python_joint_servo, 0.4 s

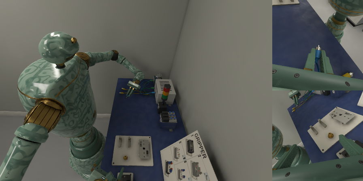R joints -35 61 26 115 -80 76 -86, 319 -323 126, 24 83 -50, 88 -40 -24, 110. L joints 77 56 -103 81 -71 94 -147, 379 257 65, -46 -65 -60, -81 59 -1, 13. Torso joints 377. Base. Camera 418 -552 835, 2 75 -66, 100 0 3
right.servo_j([-0.603, 1.057, 0.457, 2.010, -1.392, 1.330, -1.507])
right.gripper.move(0.110)
left.servo_j([1.352, 0.977, -1.794, 1.413, -1.231, 1.647, -2.562])
left.gripper.move(0.013)
torso.move(0.377)
base.move(0.000, 0.000, 0.000)

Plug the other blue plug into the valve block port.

right.servo_j([-0.603, 1.056, 0.456, 2.009, -1.392, 1.329, -1.508])
left.servo_j([1.269, 1.007, -1.709, 1.495, -1.021, 1.324, -2.273])
left.gripper.move(0.000)
